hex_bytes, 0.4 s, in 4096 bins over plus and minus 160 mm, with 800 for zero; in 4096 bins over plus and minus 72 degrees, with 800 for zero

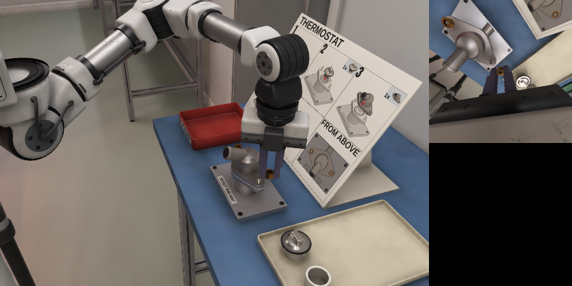R 106 459 551, 1 100 1, 98 -1 -19, 14. Camera 568, 0 58 81, 100 0 0

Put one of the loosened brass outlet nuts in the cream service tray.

7988AD8087FF7FA99FF59
